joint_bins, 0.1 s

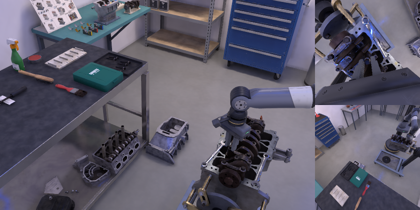R joints -18 52 47 0 81 133, 628 186 1022, -1 0 -100, 91 -42 0, 22. Torso joints 530. Base. Camera 482 1103 1864, 37 -71 -60, -88 -47 2

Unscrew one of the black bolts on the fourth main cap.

128 128 128 128 128 128 4 128 128 128 128
